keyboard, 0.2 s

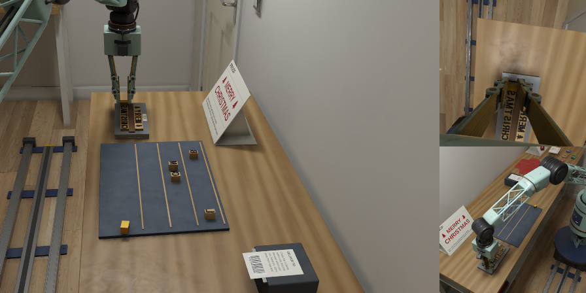R -279 761 1604, 0 100 1, 98 0 17, 24. Base. Camera 820, 4 51 86, 100 -7 0

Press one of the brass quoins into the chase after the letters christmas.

> f2 w1 x10
